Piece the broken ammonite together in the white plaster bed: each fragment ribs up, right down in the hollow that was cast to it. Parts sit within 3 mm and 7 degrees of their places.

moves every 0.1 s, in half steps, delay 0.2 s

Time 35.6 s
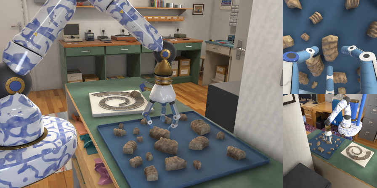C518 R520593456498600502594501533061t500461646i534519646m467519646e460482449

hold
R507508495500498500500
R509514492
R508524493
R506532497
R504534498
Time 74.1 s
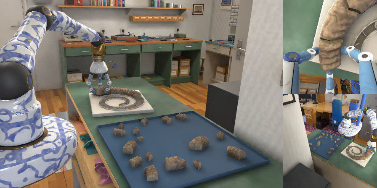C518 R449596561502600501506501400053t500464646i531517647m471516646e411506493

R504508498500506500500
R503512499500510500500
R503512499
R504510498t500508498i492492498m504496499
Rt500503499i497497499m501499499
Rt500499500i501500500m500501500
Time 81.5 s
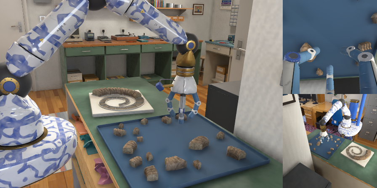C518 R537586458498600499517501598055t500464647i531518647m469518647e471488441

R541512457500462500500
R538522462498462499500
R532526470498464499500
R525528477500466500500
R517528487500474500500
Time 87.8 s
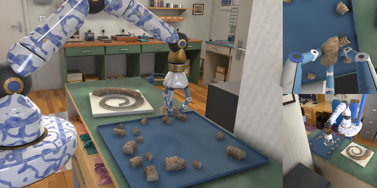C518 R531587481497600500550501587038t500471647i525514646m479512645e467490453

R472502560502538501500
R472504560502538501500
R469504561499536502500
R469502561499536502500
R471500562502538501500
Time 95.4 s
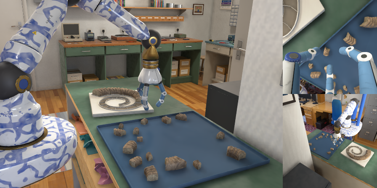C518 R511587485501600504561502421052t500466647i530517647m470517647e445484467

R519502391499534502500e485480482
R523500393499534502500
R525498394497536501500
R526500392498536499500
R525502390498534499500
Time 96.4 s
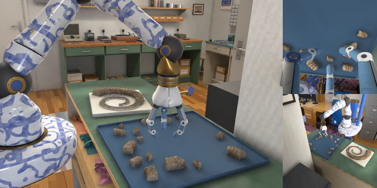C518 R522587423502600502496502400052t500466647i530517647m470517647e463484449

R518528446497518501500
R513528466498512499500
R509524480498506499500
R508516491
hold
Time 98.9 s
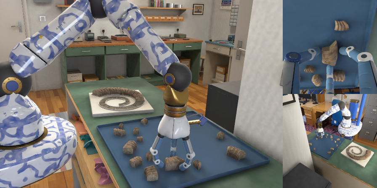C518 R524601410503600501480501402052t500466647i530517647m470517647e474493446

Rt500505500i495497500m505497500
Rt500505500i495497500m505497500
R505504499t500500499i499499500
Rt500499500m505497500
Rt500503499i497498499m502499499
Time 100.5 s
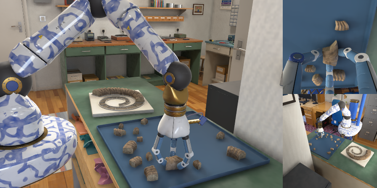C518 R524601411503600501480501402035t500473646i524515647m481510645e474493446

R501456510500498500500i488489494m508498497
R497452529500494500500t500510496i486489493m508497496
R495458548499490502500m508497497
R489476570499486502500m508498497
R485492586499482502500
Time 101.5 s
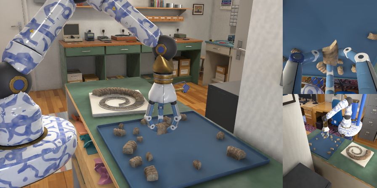C518 R517587441503600501500501400034t500474646i525515647m482511645e456482455

R483502606502478501500
R484502607500478500500i486488494m507498498
R484502611500478500500
R480500613502478501500
R475500615502478501500
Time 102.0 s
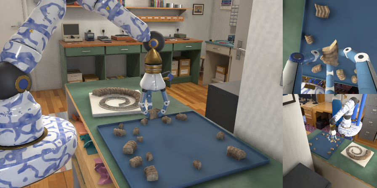C518 R511586473502600501523501403034t500474646i525515647m482511646e445483466

R474500612502478501500
R479500608500478500500
R483502606500480500500t501510497i486488493m506499498e458524545
R483504606502480501500
R482506598502480501500
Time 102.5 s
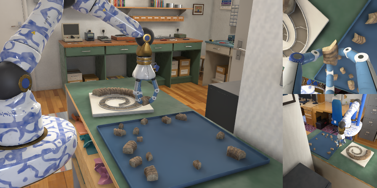C518 R504585504502600501543500410034t500474646i525514647m482511646e439488475

R485508586502482501500
R490508566502486501500
R493508547503490499500
R498512527503494499500
R499520513
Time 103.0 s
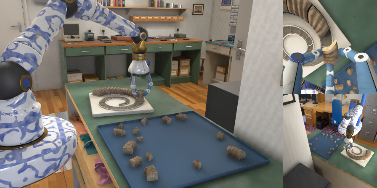C518 R499586524501600502555501417034t500474646i525515647m482511646e438494481

R502532504500498500500
R504542500
R504540498
R504534498
R503518499t501510496m505499498
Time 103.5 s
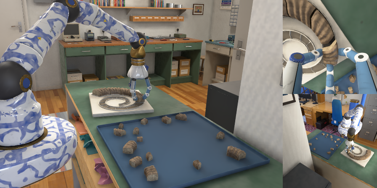C518 R498594527501600502557501418034t500474646i525515647m482511646e439498484

R503508499
hold
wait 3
Rt501509497i486487493m505500499
R503504499
hold
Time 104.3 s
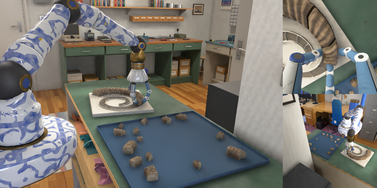C518 R498597527501600502557501418034t500474646i525515647m482511646e440499484

hold
hold
R500504500500504500500
R498506503500506500500
R501508503
R502510501t501507498i489490495m504500499
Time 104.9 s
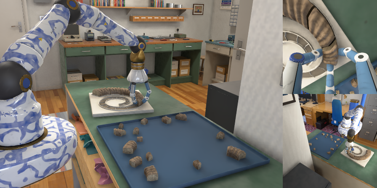C518 R498597527502600502556501417034t500474646i525514647m482511646e439500485

Rt500502499i496496498m501500499
Rt500499500i501500500m499500500
Rt500499500i501501500m498501500
Rt500498500i501501500m498501500
Rt500498500i501501500m497502500
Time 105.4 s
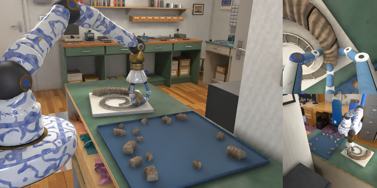C518 R498598528502600502555501417037t500473647i527515647m482511646e439500485

Rt500495500i503501500m494503501
Rt500497500i502501499m493504501
Ri501500499
Ri499499499m496502500
R504502500
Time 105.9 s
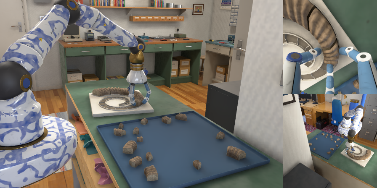C518 R497598528502600502555501417046t500468647i529517647m476515647e439500485

R506502506501492503500
R509502512501484503500
R510502515500480500500i499499500
R508502514500482500500
R505504507500488500500
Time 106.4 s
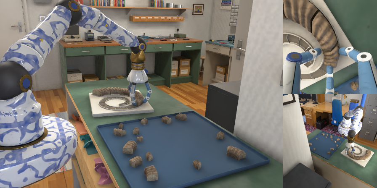C518 R498598530501600502563501422048t500468647i528516646m473516647e441501485

R504504500
R504502498500502500500
R503500495500506500500i499499500
R502492497
R501482498500504500500
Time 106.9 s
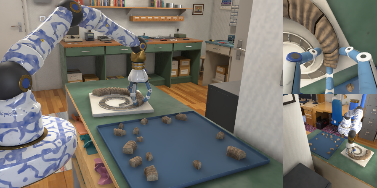C518 R499598531501600502566501425049t500468647i528516647m471516647e441502485

R501476498
R502474497
R504484498
hold
hold
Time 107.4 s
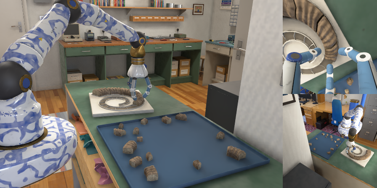C518 R498591530501600502564501423047t500468647i527516647m472516647e440499484

hold
R506478494t500499500i501501500m499500500e471494506
R512458488502496501500
R522462474502488501500
R537478457499482502500
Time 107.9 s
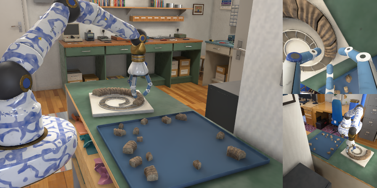C518 R499586530501600503565501424049t500468647i528516647m472516647e439497483

R551492440499478502500
R561502427500472500500
R566504418500468500500
R566504414500466500500
R567504412498466499500
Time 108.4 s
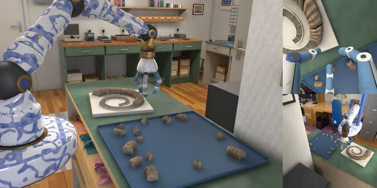C518 R512583513500600503581502441049t500467647i528517647m471516647e448493475

R568504410498466499500
R568502410499466502500e518492478
R569500413499466502500
R569502413500466500500
R569504413500466500500
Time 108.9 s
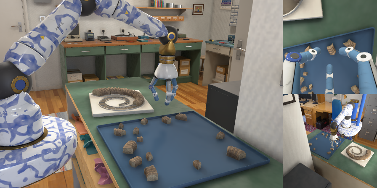C518 R528583491499600503594502467049t500467647i528517647m471516647e458492467

R571504414498466499500
R573504415498466499500
R574504413500466500500
R572504412501468498500
R571500410499468497500
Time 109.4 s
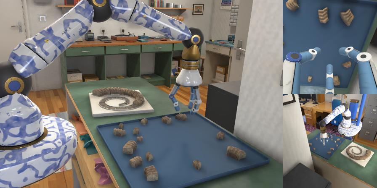C518 R547583466498600502600502502049t500467647i528517647m471516647e475498453

R570498411498466499500
R567502421500470500500
R563504432500474500500
R549504452499482497500
R536504470499488497500
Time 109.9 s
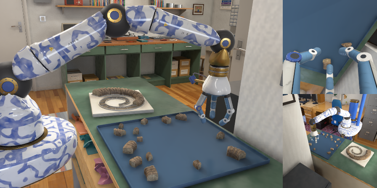C518 R562583445497600502596502529049t500467647i528517647m471516647e486507440

R524502486
hold
R512502500500500500500
hold
B500499500
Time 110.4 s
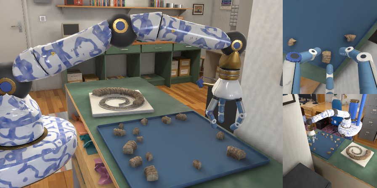C518 R567583439498600501593501536049t500467647i528517647m471516647e490513434

R511502502 B503491500
B507478500
B511466503
B512463504
R476484486 B507475501
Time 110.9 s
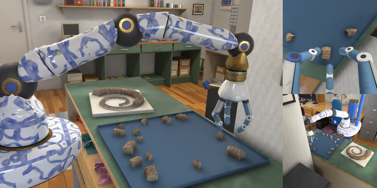C518 R577585435497600501593503536049t500467647i528517647m471516647e495510428

R473486491
R487502502
hold
hold
hold
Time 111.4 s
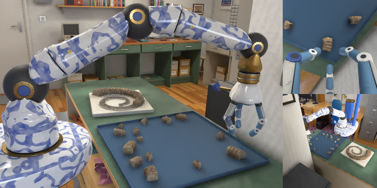C518 R577583429498600501593501537049t500467647i528517647m471516647e496505424

hold
R493536496
R491568495
R495560497
R498532496
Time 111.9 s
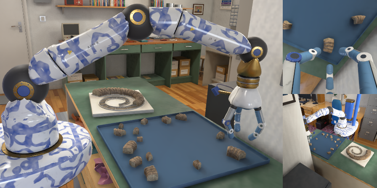C518 R577590428498600501593502536049t500467647i528517647m471516647e497507425

R496514495
hold
hold
hold
R499502497
R500508496
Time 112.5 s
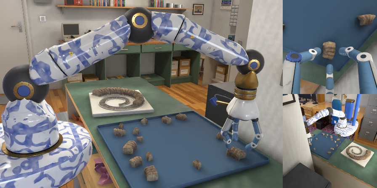C518 R576594428498600501593501537049t500467647i528517647m471516647e497508425

R500520493502502501500
R498530492
R500530493500502500500
R499524495
R498518496
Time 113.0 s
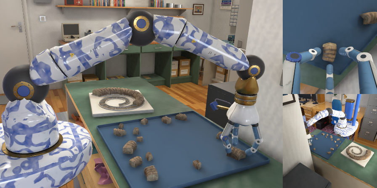C518 R577599427498600502594502535049t500467647i528517647m471516647e499510424

R498510496
R498506496
hold
hold
Rt500505500i496497500m505498500
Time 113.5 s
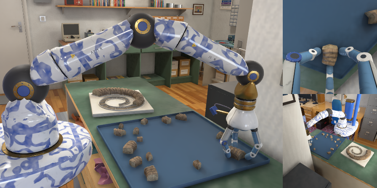C518 R576602427498600501594502535049t500467647i528517647m471516647e499511424

hold
Rt500505500i496497500
Rt500505500i495497500m504497500
Rt500505500i499500500m504497500
Rt500500499m504497500
Rt500503499i495497498m503499499
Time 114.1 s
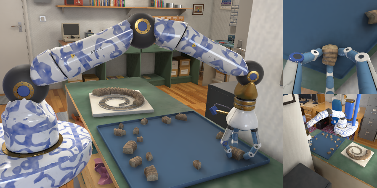C518 R576602427498600501594502535039t500473647i525514647m476514647e499511424

Rt500506498i489493496m507497497
Rt500511497i485490494m511495495
Rt500510496m511495495
hold
hold
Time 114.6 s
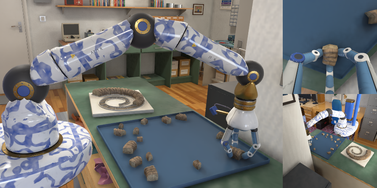C518 R576602427498600501594502535035t500475647i523514647m479512646e499511424

Ri487490494m510496496
hold
R496500495
R494500494
hold
R498500496
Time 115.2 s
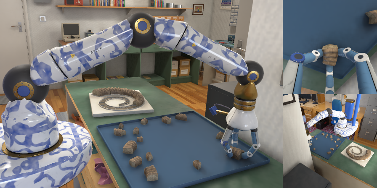C518 R576602427498600501594502535034t500475646i524514647m480511646e499510424

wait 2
R499498497
R499494497i488489494m510497496
R498486496
R497478498
R496464500500504500500
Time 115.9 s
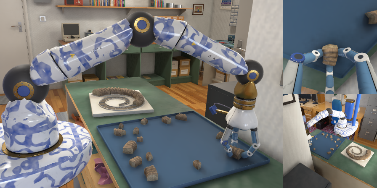C518 R576601427498600501594502535034t500475646i524514647m480511646e499510424

R493452505500510500500
R481450517500520500500
R467456532500530500500m508497497
R452470551502536501500
R439488564502538501500
